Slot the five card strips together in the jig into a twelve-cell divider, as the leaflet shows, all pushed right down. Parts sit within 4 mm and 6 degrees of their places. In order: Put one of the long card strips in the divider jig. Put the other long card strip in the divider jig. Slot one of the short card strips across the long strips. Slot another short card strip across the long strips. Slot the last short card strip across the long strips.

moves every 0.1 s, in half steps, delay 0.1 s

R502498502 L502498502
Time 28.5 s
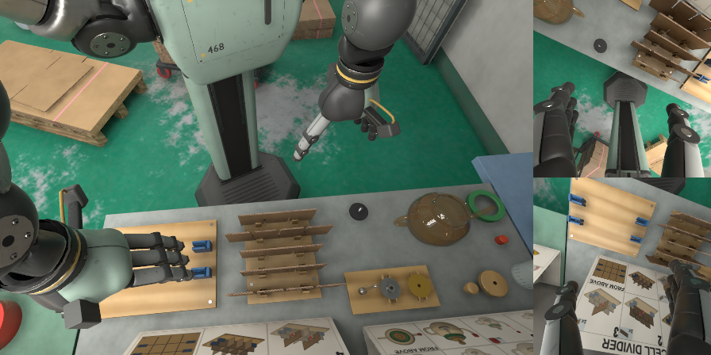C560 R452598265500600500591500542126t500425645i523574647m500574647r477574647e399505317 L532601327500600500409500458126t500576645i523426647m500426647r477426647e589517374

B500504505
B499516518
L503500505 B497531535
B496544550
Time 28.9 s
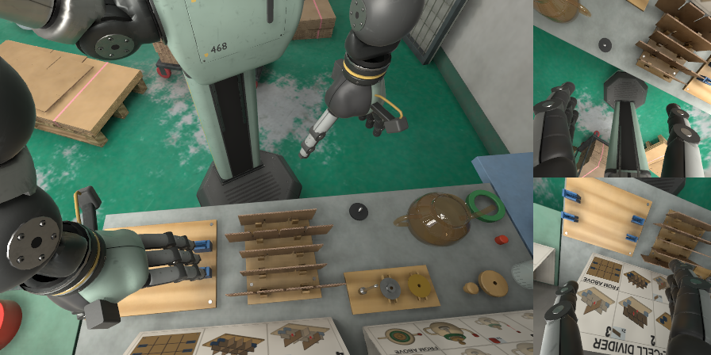C560 R460599265501600501589499545126t500425645i523574647m500574647r477574647e404505316 L537601331501600501411501455126t500576645i523426647m500426647r477426647e592516378

B495553560
R508494510 B494555562
B494555562
B495547554
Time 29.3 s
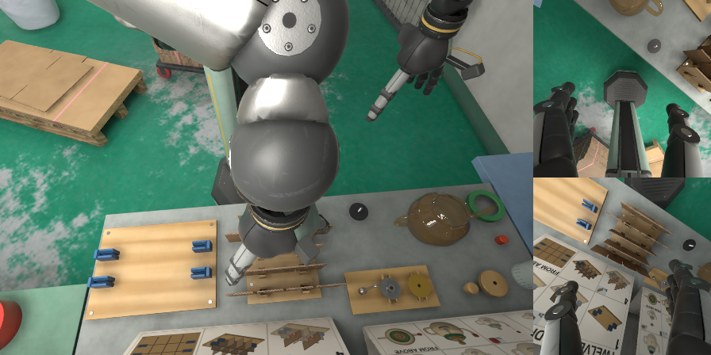C560 R509598279499600500579501561126t500425645i523574647m500574647r477574647e439505317 L573602357499600500421500439126t500576645i523426647m500426647r477426647e615517411

B496537543
B498521526
hold
hold
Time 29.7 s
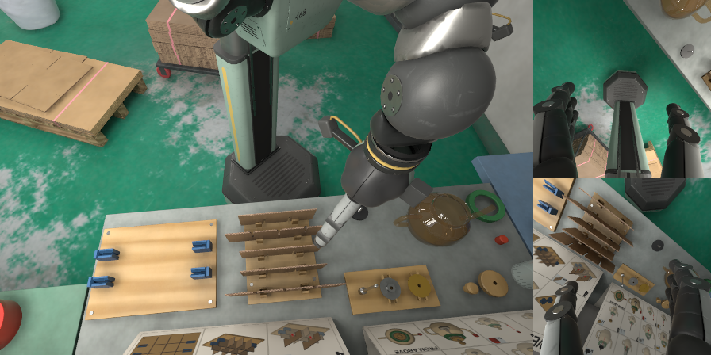C560 R535597292499600499572501569126t500425645i523574647m500574647r477574647e465505322 L590601377499600500428499431126t500576645i523426647m500426647r477426647e627516437

hold
hold
hold
hold
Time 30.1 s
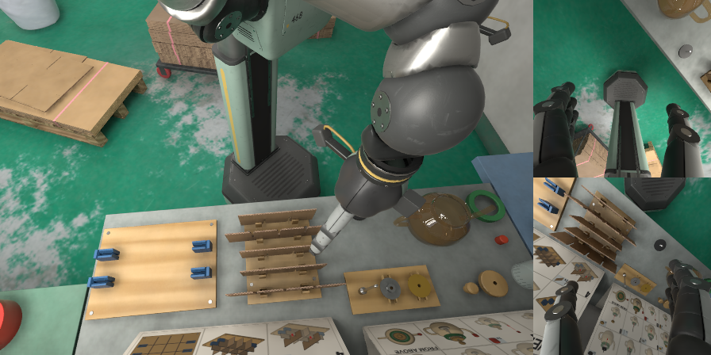C560 R532598289500600500572500569126t500425645i523574647m500574647r477574647e465505322 L588601374500600501427501431126t500576645i523426647m500426647r477426647e627516437

hold
hold
hold
hold
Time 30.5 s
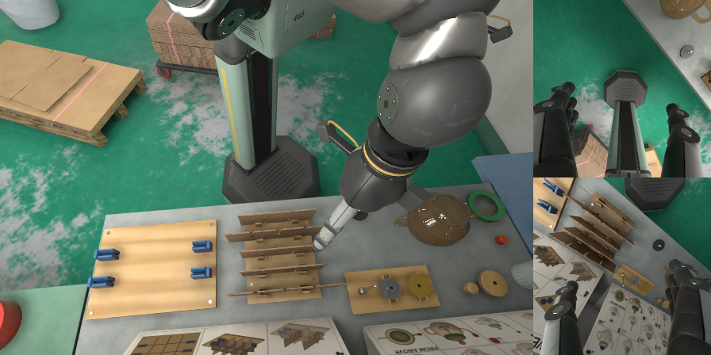C560 R533598290500600500572500569126t500425645i523574647m500574647r477574647e466505322 L589601375500600501428500431126t500576645i523426647m500426647r477426647e627516437

R499498504t500502500i500498500m500498500r500498500
R499500506500498500500t500506500i500494500m500494500r500494500e500510490
R497502505500496500500t500509500i500491500m500491500r500491500e495514487
R493504505500496500500t500510500i500490500m500490500r500490500e494514489
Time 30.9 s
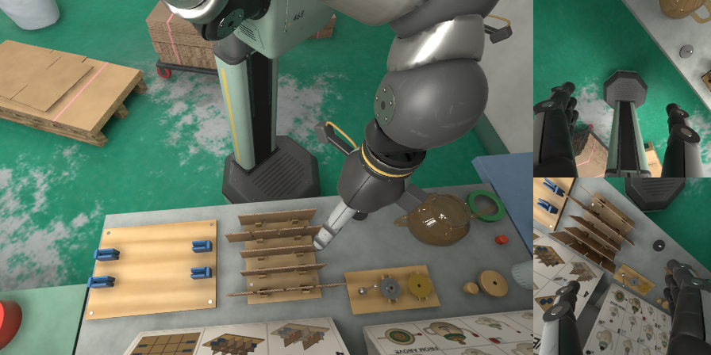C560 R533598290500600500572500570123t500429645i523569647m500569647r477569647e465506321 L589601375500600501428500431126t500576645i523426647m500426647r477426647e627516437

R489504506500494500500t500510500i500490500m500490500r500490500e493510492
R488506508500492500500t500508500i500490500m500490500r500490500
R488508508500490500500t500506499i500489499m500489499r500489499
R486510509500490500500t500506499i500489499m500489499r500489499
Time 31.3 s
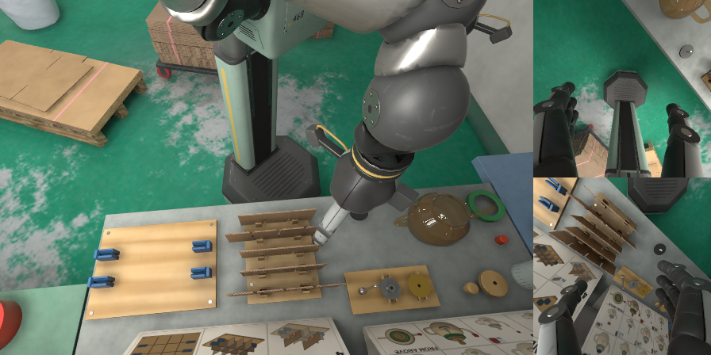C560 R531600291500600500568500573100t500439646i523557647m500557647r477557647e463508320 L589601375500600501428500431126t500576645i523426647m500426647r477426647e627516437

R483512511500488500500t500506500i500489500m500489500r500489500
R482512508498486500500t500508499i500489500m500489500r500489500
R480514508498486500500t500509499i500489500m500489500r500489500
R479516510500486500500t500510500i500489500m500489500r500489500
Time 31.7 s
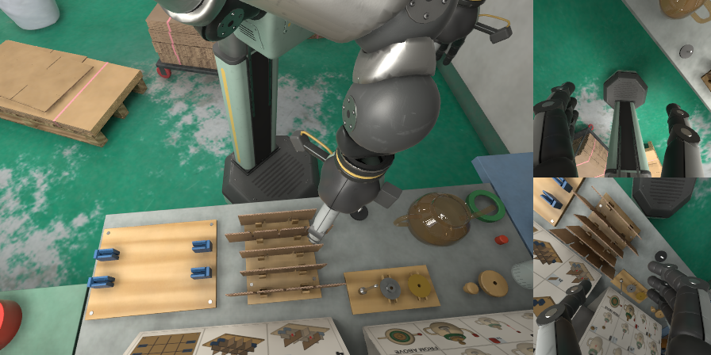C560 R527603292500600500560500580079t500447645i523543646m500543646r477543646e459509320 L589601375500600501428500431126t500576645i523426647m500426647r477426647e627516437

R479516510500484500500t500510500i500489500m500489500r500489500
R479516510500484500500t500510500i500488500m500488500r500488500
R479520512500484500500t500510500i500488500m500488500r500488500
R479522510500484500500t500510500i500488500m500488500r500488500
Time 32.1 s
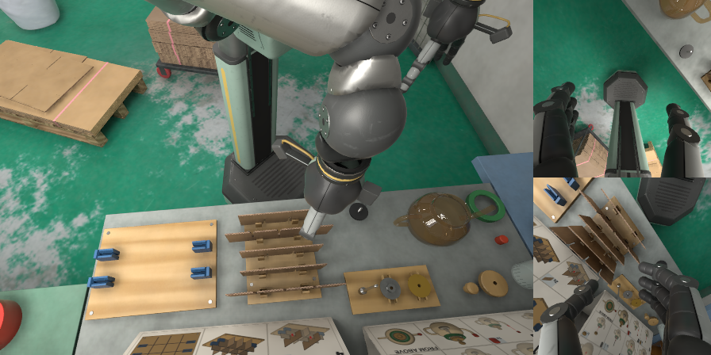C560 R522607294500600500551500586055t500457645i523530647m500530647r477530647e455511319 L589601375500600501428500431126t500576645i523426647m500426647r477426647e627517437

R481522510500482500500t500511500i500495500m500495500r500495500
R481522510500482500500t500512500i500495500m500495500r500495500
R479522512500482502500t500512500i500497500m500497500r500497500
R481524510500482502500t500512500i500497500m500497500r500497500
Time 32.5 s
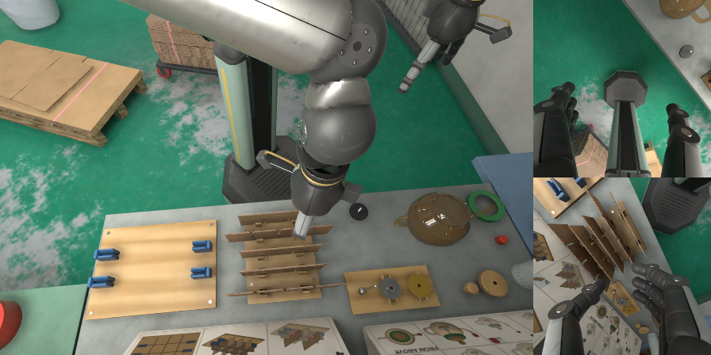C560 R518613296500600500539500592035t500469645i523521647m500521647r477521647e451514319 L589601375500600501428500431126t500576645i523426647m500426647r477426647e627517437

R481526510500482500500t500507498i500495499m500495499r500495499
R484526509500482500500t500501500i500499500m500499500r500499500
R484526509500484500500t500502500
R486526507498484500500t500505499i500498500m500498500r500498500
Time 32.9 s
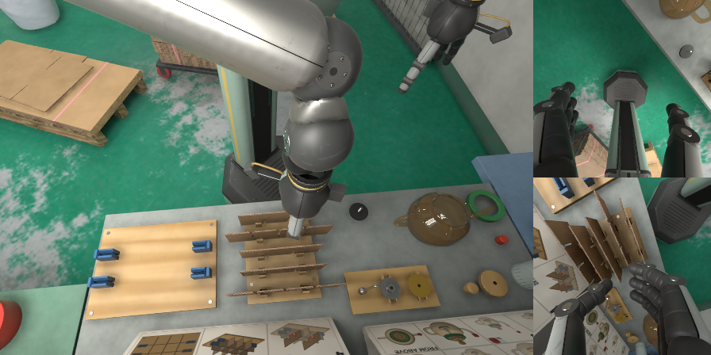C560 R514619297500600500525500597024t500477644i523518646m500518646r477518646e449516318 L588601375500600501428500431126t500576645i523426647m500426647r477426647e627517437

R488524508498484500500t500514495i500493498m500493498r500493498
R488524508500484500500t500501500i500501500m500501500r500501500
R490524506500484500500
R492526507500484500500
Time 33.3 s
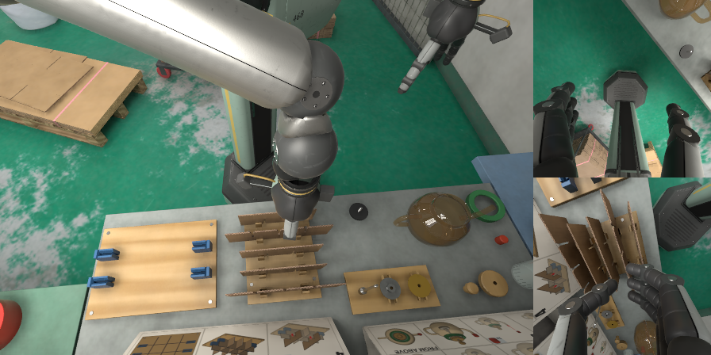C560 R512625298500600500513500599015t500483643i523516646m500516646r477516646e447519316 L589601375500600501428500431126t500576645i523426647m500426647r477426647e627517437

R494524507500486500500
R495522505500488500500t500499501
R497518503500488500500
R497518503500488500500
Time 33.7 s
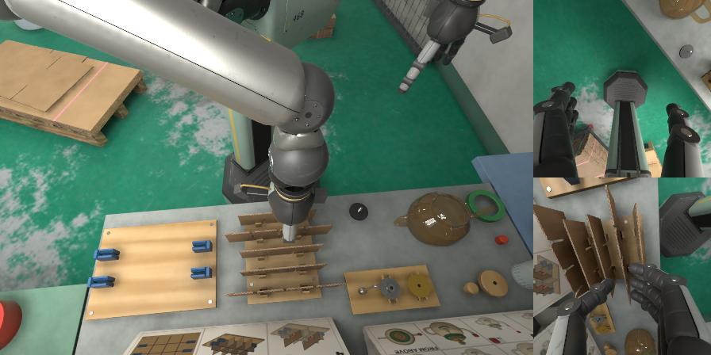C560 R510630299500600500503500600022t500479645i523519646m500519646r477519646e447521315 L589601375500600501428500431126t500576645i523426647m500426647r477426647e627517437

R497516503498490500500
R497512503498492500500
R499510504500494500500
R499508504500496500500
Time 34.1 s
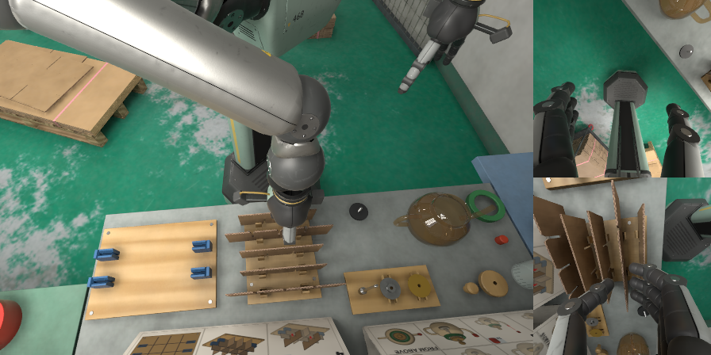C560 R510634299500600500495500600022t500479645i523519646m500519646r477519646e448522314 L589601375500600501428500431126t500576645i523426647m500426647r477426647e627517437

R502504502500496500500
R502502502
hold
hold
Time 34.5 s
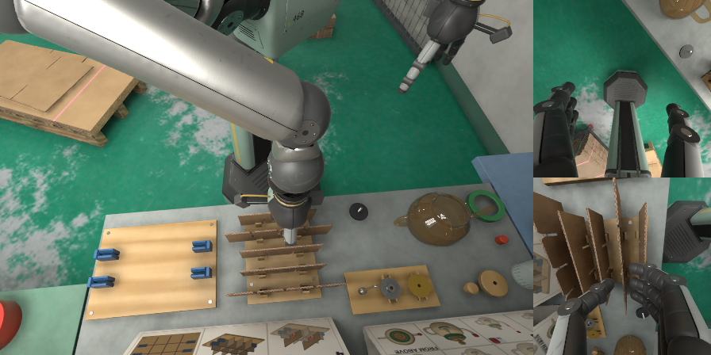C560 R510635299500600500493500600022t500479645i523519646m500519646r477519646e448523313 L589601375500600501428500431126t500576645i523426647m500426647r477426647e627517437

hold
hold
hold
R499496506
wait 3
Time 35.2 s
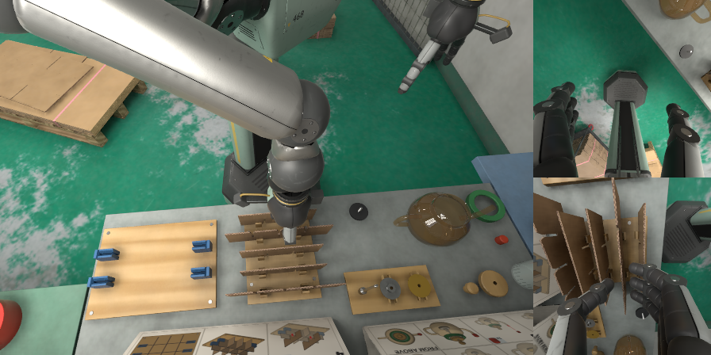C560 R510635299500600500493500600022t500479645i523519646m500519646r477519646e448523313 L589601375500600501428500431126t500576645i523426647m500426647r477426647e627517437

R502500502t500503500i500497500m500497500r500497500
R502504502t500502499i500500501m500500501r500500501
R502508502t500508497i500497499m500497499r500497499
R500512502t500502500i500498500m500498500r500498500
R500516502t500502500
